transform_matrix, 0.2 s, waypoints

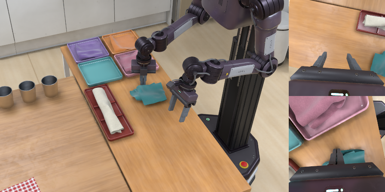R 388 -116 14, 1 1 -100, -92 39 0, 2. L 411 246 144, 27 7 -96, 10 -99 -4, 66. Base. Camera 1067 1300 1339, -33 -67 -67, -91 42 3
right matrix: -0.394 -0.919 0.006 0.388 -0.919 0.394 0.007 -0.116 -0.009 -0.002 -1.000 0.014; gripper: 0.002
left matrix: 0.956 0.105 0.274 0.411 0.089 -0.994 0.068 0.246 0.280 -0.041 -0.959 0.144; gripper: 0.066
base: 0.000 0.000 0.000

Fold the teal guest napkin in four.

right matrix: -0.392 -0.920 0.014 0.388 -0.920 0.392 -0.002 -0.112 -0.004 -0.013 -1.000 0.038; gripper: 0.000
left matrix: 0.956 0.105 0.274 0.411 0.089 -0.994 0.068 0.245 0.280 -0.041 -0.959 0.144
base: 0.001 0.000 0.000
